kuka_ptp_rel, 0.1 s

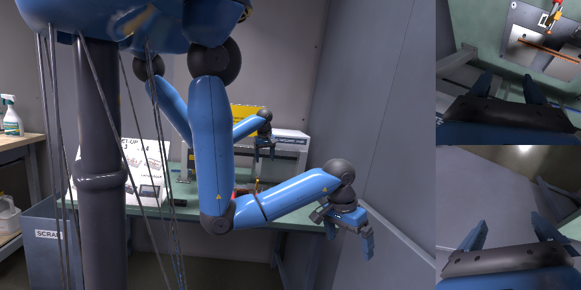R joints 29 0 119 0 -99 -23, 442 -413 134, 31 -17 -94, 12 98 -14, 94. L joints -15 30 91 -8 -108 71, 626 103 205, 26 7 -96, -84 51 -19, 64. Torso joints 698. Base. Camera -191 -634 528, 56 79 -25, 82 -56 8

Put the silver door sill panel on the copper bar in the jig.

L: PTP_REL {A1 0.32, A2 0.52, A3 2.75, A4 -1.64, A5 -0.27, A6 -0.05}
